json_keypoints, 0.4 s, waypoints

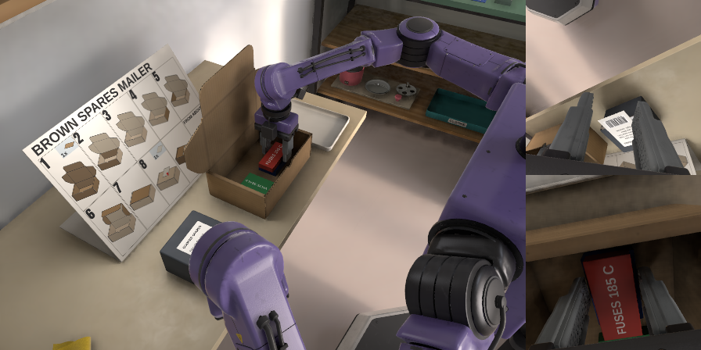R 552 -43 39, -1 0 -100, -99 -11 1, 49. L 297 385 221, 16 -28 -95, 62 77 -12, 40. Base. Camera 105 604 794, 41 -54 -73, -81 -59 -2
{"right": {"points": [553.1, -42.9, 158.6, 586.4, -39.5, 38.3, 517.9, -47.3, 38.9]}, "left": {"points": [278.4, 418.0, 334.7, 316.0, 408.1, 217.2, 278.6, 361.6, 224.6]}, "base": [0.0, 0.0, 0.000]}

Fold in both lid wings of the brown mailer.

{"right": {"points": [553.6, -44.6, 196.0, 586.9, -41.1, 75.8, 518.4, -49.0, 76.3]}, "left": {"points": [311.9, 405.5, 333.7, 351.7, 388.8, 217.7, 310.5, 345.7, 225.4]}, "base": [-0.1, 0.0, 0.000]}
